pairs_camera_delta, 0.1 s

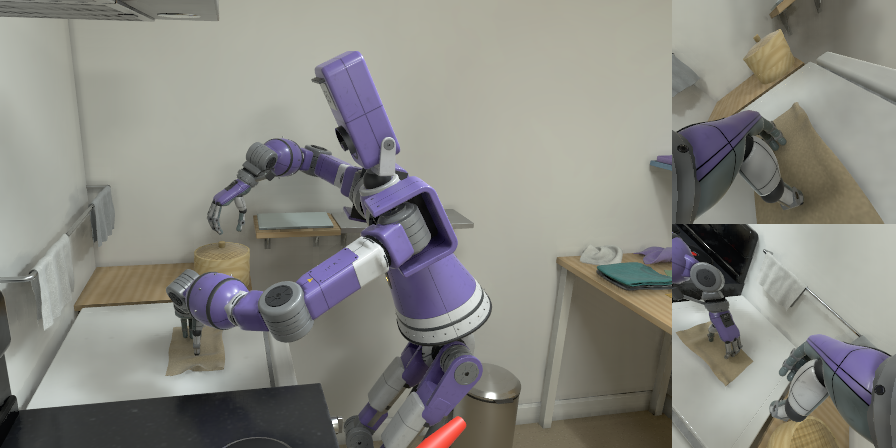R -302 12 1567, -2 96 29, -90 11 -42, 39, tips 15 20 124, 21 74 126, 4 74 125, -13 75 122. L -358 302 1419, -3 95 30, 25 29 -92, 70, tips 15 -4 124, 21 -89 125, 4 -89 125, -13 -90 122. Base. Camera 724, 2 -96 -29

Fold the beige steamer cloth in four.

R: position x=-1 y=+0 z=+0 grip=+1 thumb thumb_x=+0 thumb_y=+0 thumb_z=+0 index index_x=+0 index_y=+0 index_z=+0 middle middle_x=+0 middle_y=+0 middle_z=+0 ring ring_x=+0 ring_y=+0 ring_z=+0 | L: position x=+1 y=+5 z=+0 rotation rx=-0.3 ry=+0.0 rz=-0.3 grip=-6 thumb thumb_x=+0 thumb_y=-7 thumb_z=+0 index index_x=+0 index_y=+3 index_z=+0 middle middle_x=+0 middle_y=+1 middle_z=+0 ring ring_x=+0 ring_y=+6 ring_z=+0 | base forward=+0 left=+0 turn_left=+0.0
